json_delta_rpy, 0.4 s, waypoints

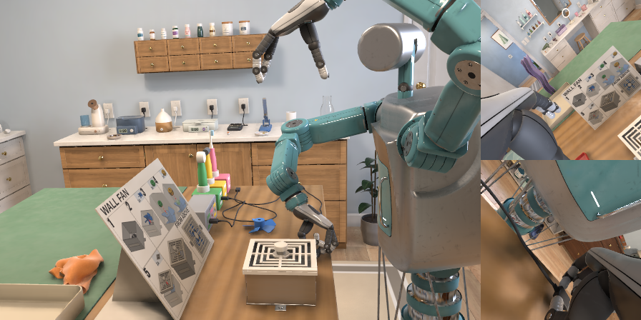R 330 107 16, 8 34 -94, -98 20 -1, 5, tips 18 32 106, 19 61 108, 6 44 66. L 376 377 516, 0 0 -100, -100 0 0, 96, tips 15 12 123, 21 -106 124, 4 -106 125. Base. Camera 348 1265 580, 14 -96 -25, -99 -14 -5

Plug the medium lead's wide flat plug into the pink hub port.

{"right": {"position": {"x": 0.4, "y": 0.1, "z": 14.6}, "rotation": {"roll": 0.0, "pitch": 0.1, "yaw": 0.0}, "grip": 0.00, "thumb": {"thumb_x": 0.0, "thumb_y": 4.0, "thumb_z": -2.0}, "index": {"index_x": 0.9, "index_y": -6.0, "index_z": -2.0}, "middle": {"middle_x": 0.0, "middle_y": 1.0, "middle_z": -3.0}}, "left": {"position": {"x": 0.0, "y": 0.0, "z": -0.1}}, "base": {"forward": -0.1, "left": 0.0, "turn_left": 0.0}}
